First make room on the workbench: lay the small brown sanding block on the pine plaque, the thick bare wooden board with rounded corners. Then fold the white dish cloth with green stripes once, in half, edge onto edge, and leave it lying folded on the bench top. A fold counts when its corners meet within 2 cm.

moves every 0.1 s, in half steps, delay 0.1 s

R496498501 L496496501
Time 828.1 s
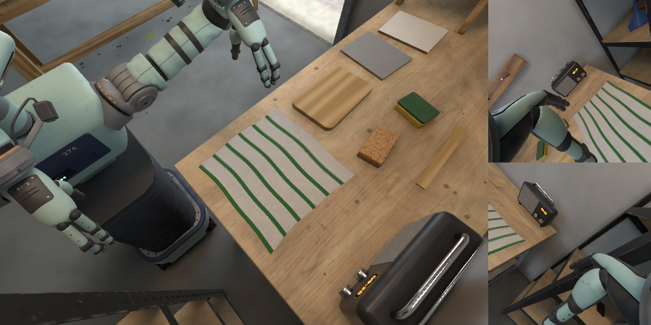C563 R432594273500600500566500424081t513490603i518589604m503590605e355550247 L496588342500600500435500576081t513510603i518411604m503410605e475599408

L510506498502498498500
L534520497505498495500
L554532496507496493500
L568540494509494491500
L575544491508494489500
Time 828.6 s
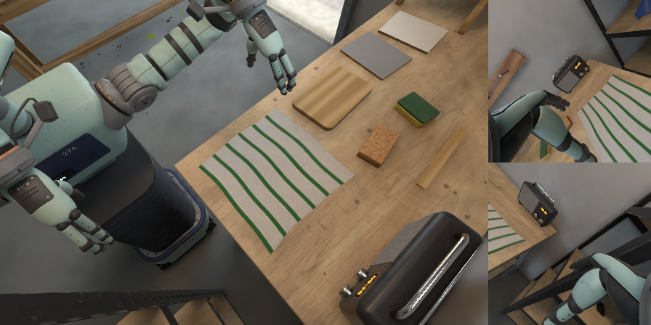C563 R432594273500600500565500424081t513490603i518589604m503590605e355550247 L506593341503600504433499574081t513510603i518411604m503410605e476600408

L579548490510494488500
L584552491510494488500
L584552491510494486500
L586552491510494486500
L586550491510494486500
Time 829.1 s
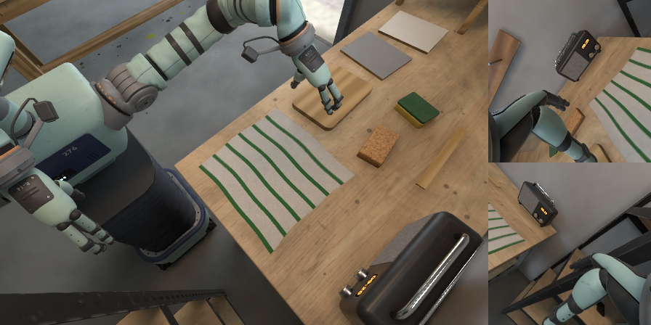C563 R432594273500600500565500424081t513490603i518589604m503590605e354550247 L530608339512598515429498570081t513510603i518411604m503410605e477600406

L586550491510494486500
L586552491510494486500
L584552491510494484500
L584552491510494484500
L582550492508496487500
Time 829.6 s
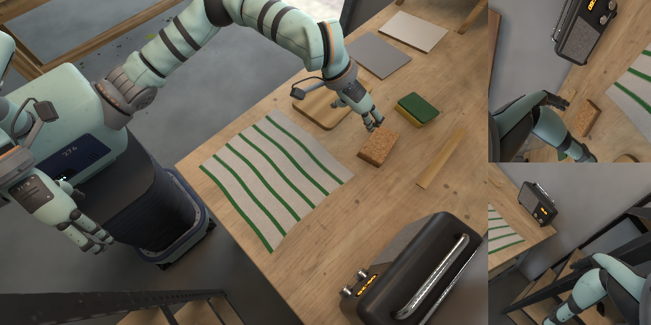C563 R432594273500600500565500424081t513490603i518589604m503590605e354550247 L554624337521594527424498565081t513510603i518411604m503410605e478588396

L577548490506496489500
L570542491
L558534493501500496500
L544528495
R496496501 L532520495
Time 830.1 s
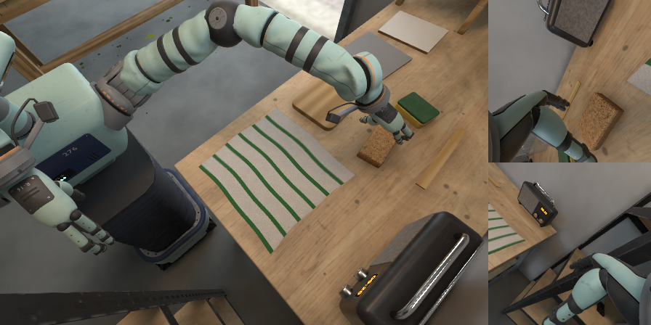C563 R432594273500600500565500424081t513490603i518589604m503590605e354550247 L574636335525591532423499563081t513510603i518411604m503410605e482585374

L518510497
L504502499
hold
hold
hold
L496496499
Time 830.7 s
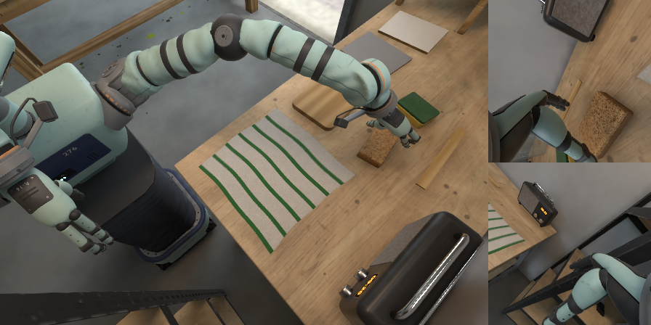C563 R432594273500600500565500424081t513490603i518589604m503590605e354550247 L578639334526591532423500563081t513510603i518411604m503410605e484589368

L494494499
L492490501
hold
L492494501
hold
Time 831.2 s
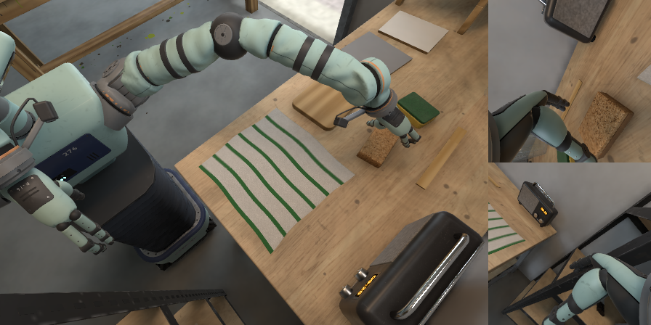C563 R432594273500600500565500424081t513490603i518589604m503590605e354550247 L578638334526591532423500563081t513510603i518411604m503410605e484589368

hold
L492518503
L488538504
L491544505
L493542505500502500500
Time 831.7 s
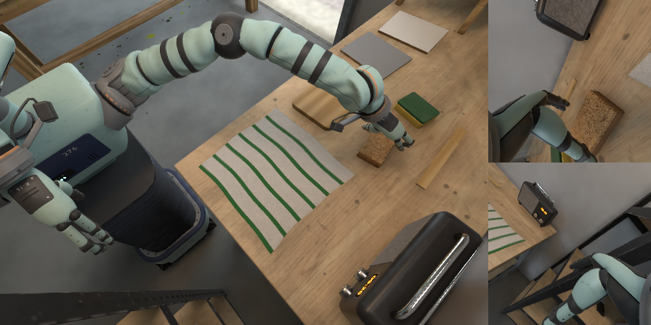C563 R432594273500600500565500424081t513490603i518589604m503590605e354550247 L577645335526591532423500563081t513510603i518411604m503410605e484589369

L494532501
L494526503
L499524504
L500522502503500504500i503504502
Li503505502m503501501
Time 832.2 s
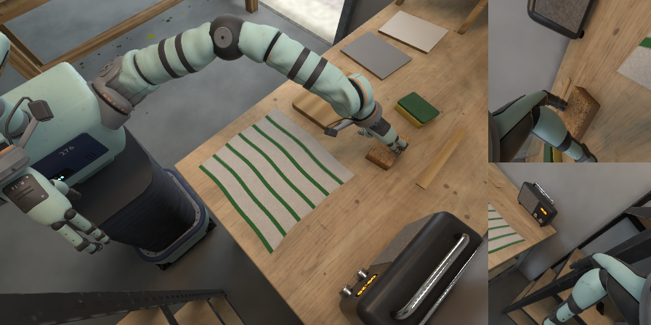C563 R430593273500600500566500424081t513490603i518589604m503590605e355550247 L576649335529591529423503564081t513510603i514407602m501409604e485591369

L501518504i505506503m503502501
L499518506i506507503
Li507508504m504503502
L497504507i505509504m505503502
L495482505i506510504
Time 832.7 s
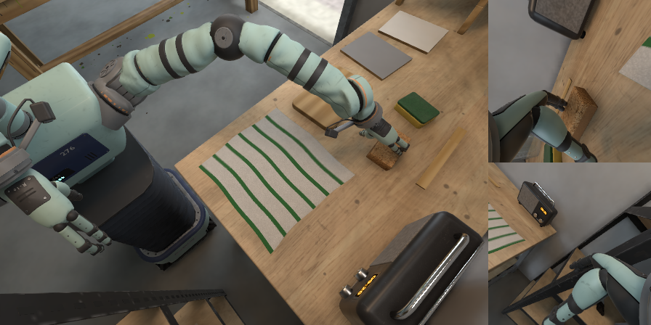C563 R431594273500600500565500424081t513490603i518589604m503590605e355550247 L577649334529591529423505564081t513510603i515408603m502410605e485591370

L494464501510500502500i506507503m504502501
L492452499517502493500m500499500
L495454493520502487500i500498499m498499499
L504466487522502483500i497494498
L516492485522502483500i497493498
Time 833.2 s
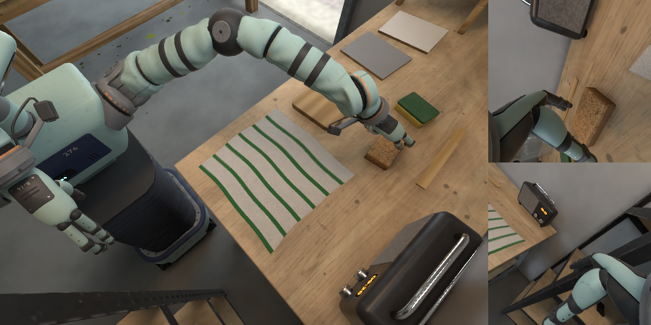C563 R432593273500600500565500424081t513490603i518589604m503590605e354550247 L578641334535585540424501565081t513510603i521417606m505411606e483586369

L520520487518502487500m499499500
L517538491511502490500
L506544499
L499536504
L494526503500500500500
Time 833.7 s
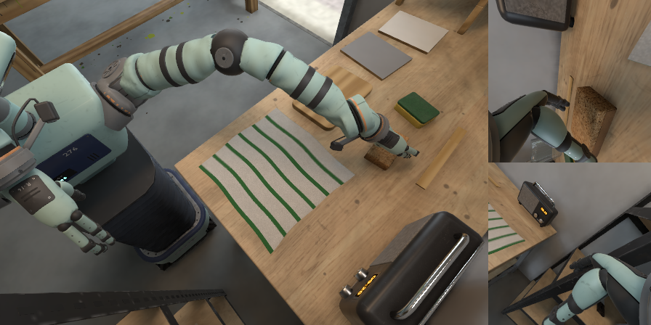C563 R432594273500600500566500424081t513490603i518589604m503590605e354550247 L583649332542577548425500566081t513511603i518411604m503410605e484590359

L494516503
L494506501
hold
hold
Lm500501500
Lt500494501i500506501m500507500
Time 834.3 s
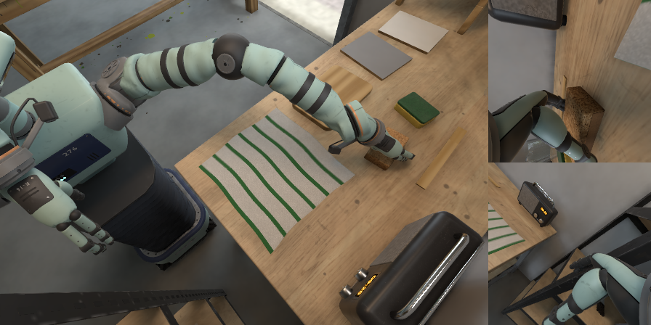C563 R432594273500600500565500424081t513490603i518589604m503590605e354550247 L583652332542577548425500566081t513511603i518411604m503410605e485593358

Lt500489501i500511501m500512500
Lt500487501i500512501m500512500
Lt500487500i500511500m500512500
Lt500488500i500511500m500512500
Lt500494500i500503500m500502500
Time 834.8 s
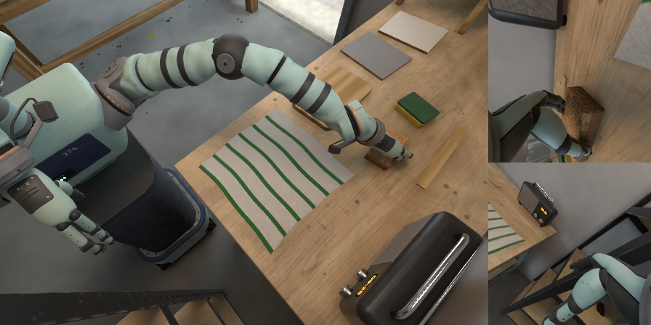C563 R432594273500600500565500424081t513490603i518589604m503590605e354550247 L583652332542577548425500566059t513497605i518425606m503425605e485593358

Lt501476498i499513499m500506499
Lt502460492i499523497m500511498
Lt503455488i499528495m500515497
Lt504455486i499531494m500517497
Lt504455486
Lm501518497
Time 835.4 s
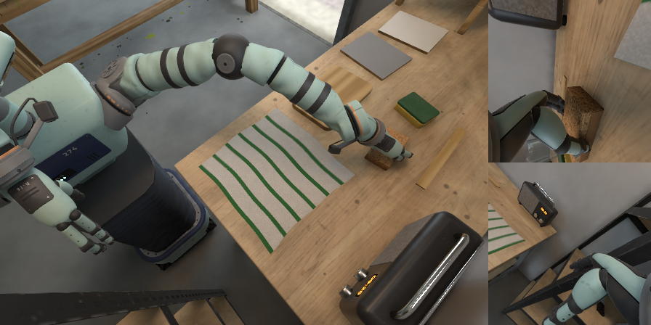C563 R432594273500600500565500424081t513490603i518589604m503590605e354550247 L583652332542577548425500566056t513494605i517426605m503426605e485593358

hold
Lt503458488i500530495m501517497
Lt502463491i500525497m500515498
L494478501t501468493i500522497m500513498
L492454499t501470495i500520498m500512499
L483434511t501471495m501511498
L472426529500504500500t501472495i500519498
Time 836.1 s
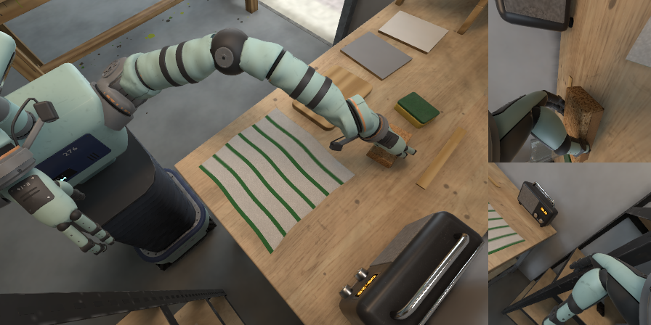C563 R432594273500600500566500424081t513490603i518589604m503590605e354550247 L582646332542577548425500566056t513494605i518426605m503426605e484590359

L462440554500506500500t501469494i500521498m500512498
L453466578500506500500t502463492i499525497m500514498e481480616
L449488589500506500500t503457488i499529495m500516497
L450498586500508500500t504456487i499530494m500517497
L451504578500510502500e490644645
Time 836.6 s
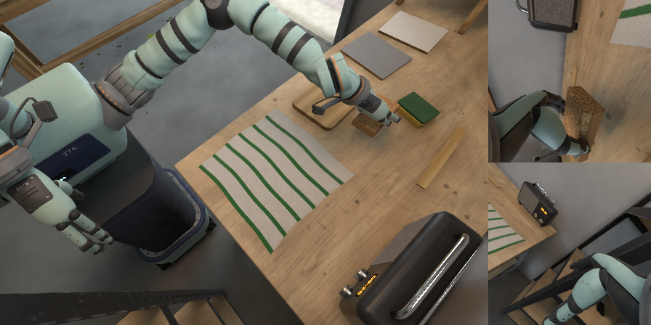C563 R432594273500600500566500424081t513490603i518589604m503590605e354550247 L572636350546576545429501571056t512494604i518426605m503426605e479584387

L449506579500510502500t504457488i499529495m500516497
L449502591502506500500t503459489i499528495
L451502588502504500500t503461491i499526496m500514498
L455506578t503465492i499523497m500513498
L465518562t502467493i499521497m500512498
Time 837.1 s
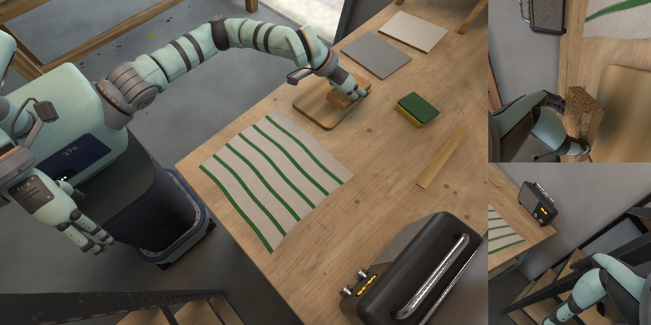C563 R432594273500600500565500424081t513490603i518589604m503590605e354550247 L560638372549577541435501576056t512494605i518427605m503426605e471621417

L478530542t502469495i499520498
L489532522t502468494
L493524507i500521498
L496510501502500500500t503466493i500522497
Lt503463492i500524497m501513498
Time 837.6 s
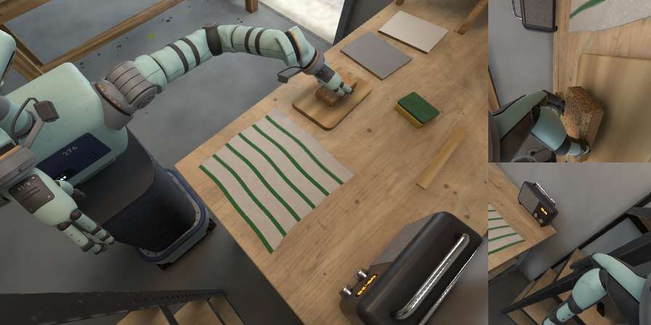C563 R432594273500600500566500424081t513490603i518589604m503590605e354550247 L556646380549577542435500576056t513495604i518426605m503426605e464630423

Lt503462491i499525496m501514498
hold
L496498501m500514498
L496502501
L496506501
L498506500
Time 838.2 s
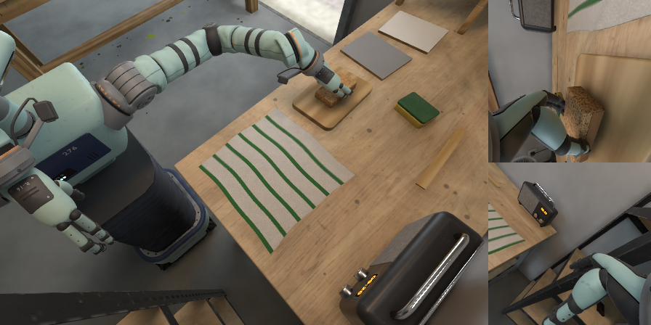C563 R432594273500600500565500424081t513490603i518589604m503590605e354550247 L556646380549576542435500576056t513495604i518427605m504426605e464630423

L498506500t503463492i499524497
L496508501
L498496500
hold
hold
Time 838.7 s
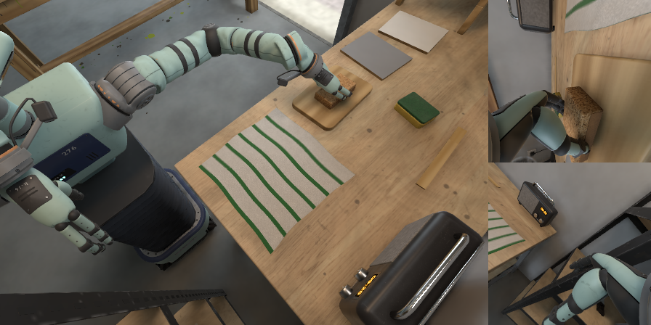C563 R432594273500600500565500424081t513490603i518589604m503590605e354550247 L556648380549576542435500576056t512494604i517426605m503426605e464631423

L496496501
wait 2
Lt502467493i500522497m500512498
Lt501485499i500510500m500506500
Lt500501500i500499500m500499500
Lt500501500
Lt500501500i500498500m500498500
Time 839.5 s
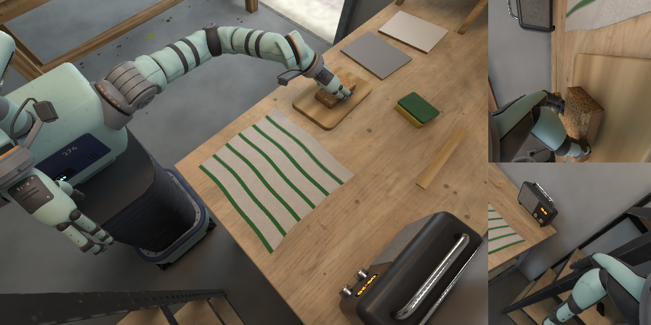C563 R432594273500600500565500424081t513490603i518589604m503590605e354550247 L556648380549576542435500576059t513497604i517425605m503425605e464631423

Lt500501500i500498500m500498500
Lt500503500i500496500m500496500
Lt500510499i500491500m500491500
Lt500512499i500488499m500488500
Lt500511499
hold
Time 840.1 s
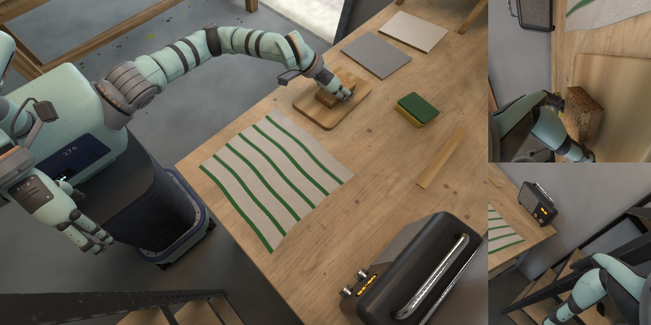C563 R432594273500600500566500424081t513490603i518589604m503590605e354550247 L556648380549576542435500576081t512508604i518413605m503414606e464631423

Lt500501500
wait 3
Re516516485
Re528530473
R498500500t500501501i500499501m500498500e530534473 Lt500498501i500502501m501501500
R506510515t500507501i500493501m500493500e535526491 L496476499t500492501i500507501m501507500
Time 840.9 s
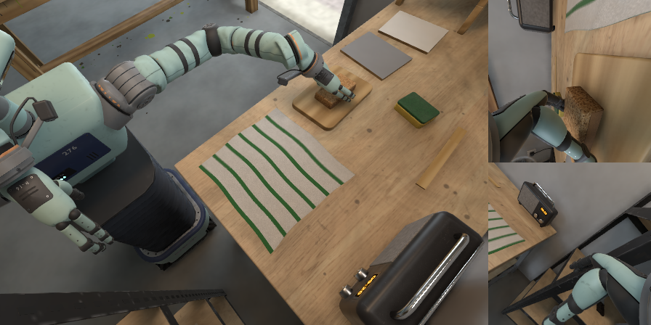C563 R432593273500600500566500424081t513490603i518589604m503590605e357553244 L556648380549576542435500576081t512510603i518411604m503411605e464631423

R517524534t500511501i500488501m500488500e544516509 L491450497t500488501i500512501m500512500
R526536551502498498500t500514501i500490500m500488500 L483438496495500507500t500488500i500512500m500512500
R531546560505494495500t500513500i500494499m500488500 L473436494488500514500t500488500i500511500m500512500
R536552563508490489500t500512500i500493499m500488500 L458450488483500519500t500488500i500511500m500512500
R540554565512486484500t500512500i500490500m500488500 L445470484481502523500t500486500i500512500m500512500
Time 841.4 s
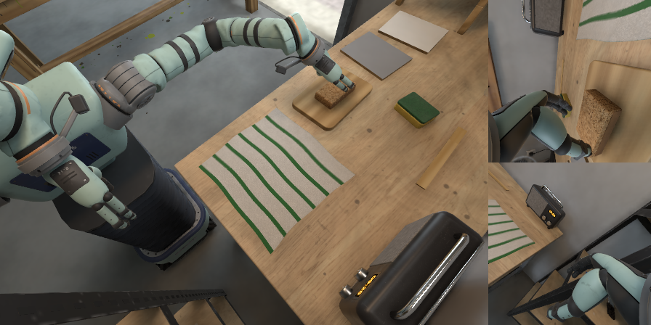C563 R438602284501600502567501426059t513504605i518576606m503576605e369559246 L552636379545581538435500576059t513496604i517425605m504424605e465625423

R539558569516484483500t500511500i500489500m500488500 L439484483480502525500t500489500i500511500m500512500
R539558569515482481500t500504500i500489500m500495500 L437496485478500528500t500496500i500502500m500501500
R539556569515482481500t500503500i500495500m500495500 L437502485478500528500t500501500i500501500m500501500
R539558571517482481500t500500499i500499500m500499500e554566510 L435502486478502528500t500498500i500502500m500503500
R539558569517482481500t500507499i500496499m500496499e552572510 L435504486478502528500t501494499i500507499m500505499
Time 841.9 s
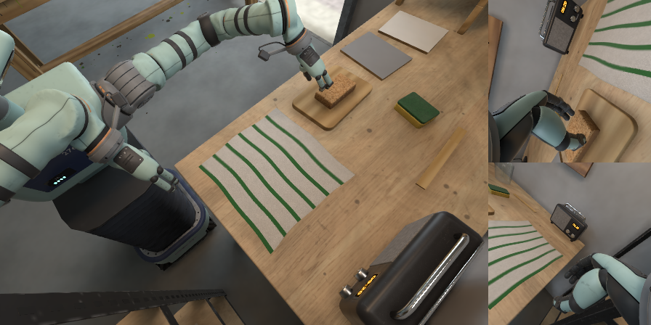C563 R450618303515598515577499436034t513516605i518562606m503562605e384571249 L536634374525595521436500577036t512484605i517436605m504435606e462624426

R539560567515484481500t500502500i500498500m500499500 L437506483478502528500t500499500i500501500m500501500
R529566560512488486500t500505499i500495499m500498499e538550527 L439514485480500525500t500498500i500502500m500501500
R520570552509490491500t500499500i500501500m500501500e531542528 L442528489483500521500t500501500i500499500
R512566539505494493500i500501500e529554520 L450536491488500514500
R504558526t500498501e526564510 L463542494
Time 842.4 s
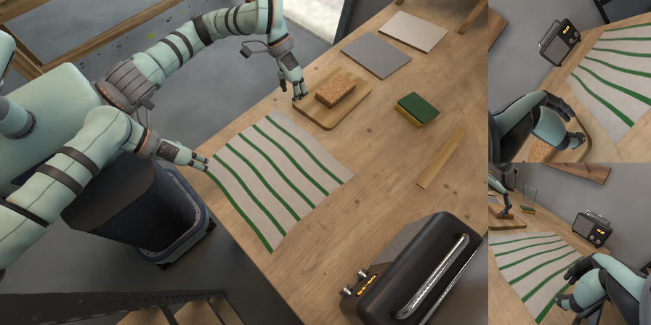C563 R460636321524593530584495447026t513521604i518558605m503559605e395586255 L519638370503600502437500577029t513482604i517440605m504439605e455627430

R498544516e520554511 L475540498
R498534510e513542508 L486532500
R497518507e509528507 L492518499
hold
R496498501
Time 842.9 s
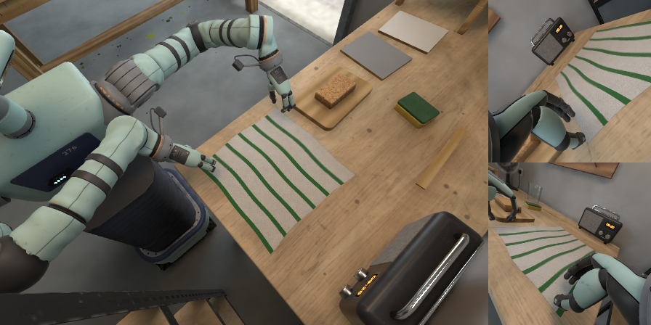C563 R461648325525592531585494447029t513519605i518560605m503560605e400599257 L513648369500600500437500577030t513482604i517440605m504440605e450634432

hold
hold
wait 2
R496494501 L500498500
hold
R496496499
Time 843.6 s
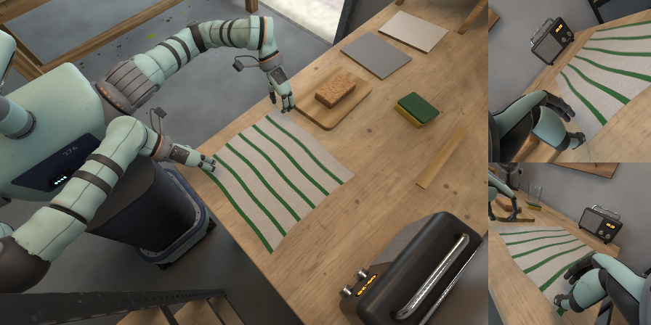C563 R461648326525592531585494447029t513519605i518560605m503560605e400599257 L514649369500600500437500577030t513482604i517440605m504440605e450634432

hold
hold
R496498501
R496502499498502498500 L496502501
R497506496497502496500e501496504 L496506499
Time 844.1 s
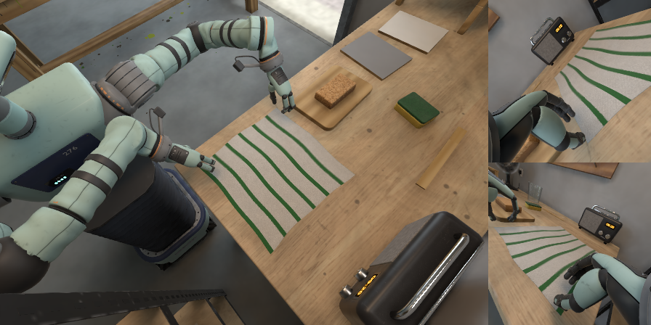C563 R461648325525592530585494447029t513519605i518560605m503560605e400599257 L514649369500600500437500577030t513482604i517440605m504440605e450634431

R497508496e501496504 L496506499
R497506496499500496500 L496506499
R495506495497502496500 L496506499
R495508497 L496506499
R498508498 L498506500
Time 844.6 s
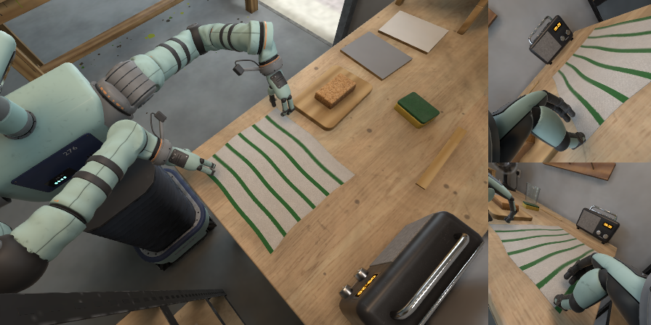C563 R461651324528592528584491446029t513519605i518560605m503560605e400598257 L513652368500600500437500577030t513482604i517440605m504440605e449636431

R498508500 L498508500
R496508501 L498508500
R496508501 L496506501
R498508500 L496506499
R498508500 L498508498
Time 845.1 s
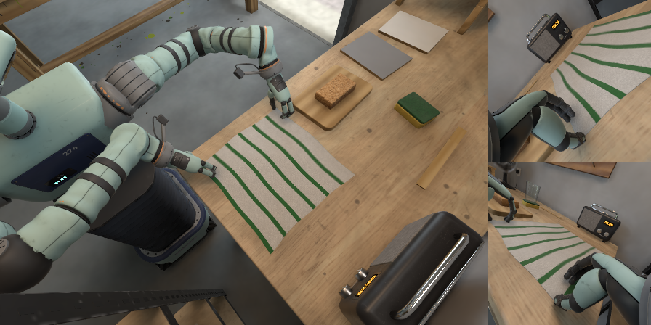C563 R461654324528592528584491446029t513519605i518560605m503560605e400599257 L513655368500600500437500577030t513482604i517440605m504440605e449638431

R498496500 L498496502
L498494502
hold
Rt499499500
hold
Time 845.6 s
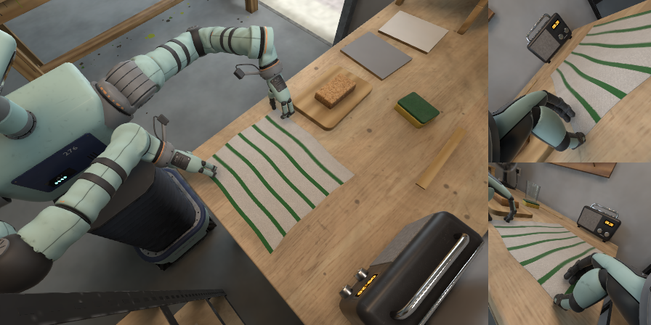C563 R461654324528592528584491446029t513519605i518560605m503560605e400599257 L513655368500600500437500577029t513482604i517440605m504440605e449638431

hold
R498498498t500504500i500497500m500497500 Lt500497500i500503500m500504500
R500500498500500498500t500505500i500495500m500496500 L500498498t500496500i500504500m500505500
R500500498t500505500m500496500 L501500496m500505500
R502500498t499505500i500495500m500496500 L501500496t500496500i500504500m500505500
R504500497t499504500i500495500m500496500 L502500498i500504500m500505500
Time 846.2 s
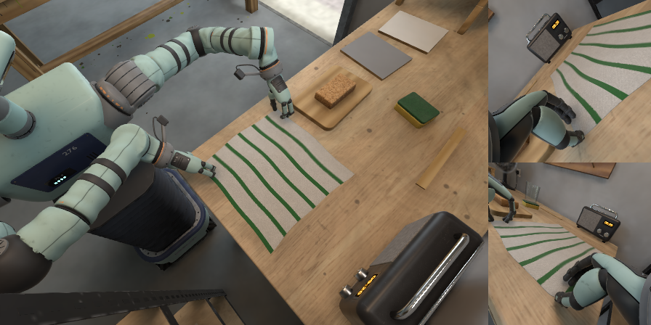C563 R461654324529592528583490446021t514523605i518556605m503557605e400599257 L514655368500600500437500577022t513479604i517444605m504445605e449638431

R504500497t499504500i500495500m500496500 L502502498t500497500m500504500
R504500497t499505500i500495500m500496501 L499502496t500497500i500504500m500504500
R504502499t499505500i500495500m500496501 L499504496t500496500i500504500m500504500
R504502499t499505500i500495500m500496501 L502502498t500496500m500504500
R502502498t500505500i500495500m500496501 L502502498t500496500i500504500m500504500
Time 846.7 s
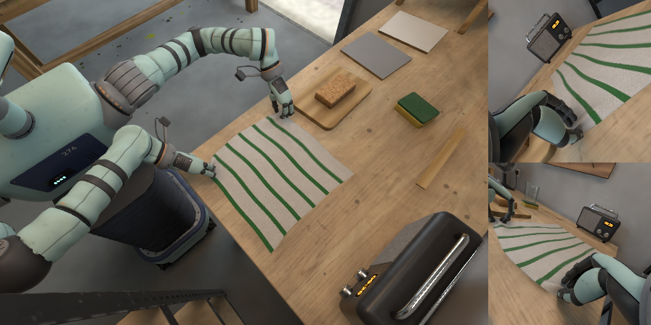C563 R463654323529591528583490446007t513529605i518548605m504550605e400600257 L514655367500600500437500577012t513475604i517450605m504451605e450637431

R502502500t500505500i500494500m500496501 L501504496t500496500m500504500
R502502500t500505499i500494499m500496500 L501504496t500495500i500503500m500504500
R502502500t500506499i500493498m500495500 L502504498i501504500m500504500
R502504500t500507499m500495500 Lt501498500m500504501
Rt500503499i500499499m500495500 L500502500i500504500m500504500
